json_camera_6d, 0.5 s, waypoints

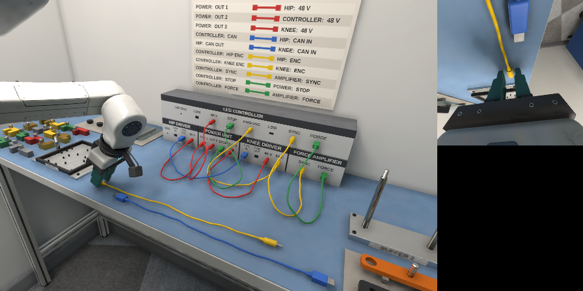R -318 89 665, -50 67 55, -40 39 -83, 23. Base. Camera 407, 4 -90 -44
{"arm": {"position": [-0.318, 0.089, 0.665], "rotation": [0.769, 0.635, -0.073, -0.397, 0.385, -0.833], "gripper": 0.023}, "base": [0.000, 0.000, 0.000]}

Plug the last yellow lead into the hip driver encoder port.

{"arm": {"position": [-0.318, 0.093, 0.667], "rotation": [0.770, 0.634, -0.074, -0.398, 0.386, -0.832], "gripper": 0.000}, "base": [0.000, 0.000, 0.000]}
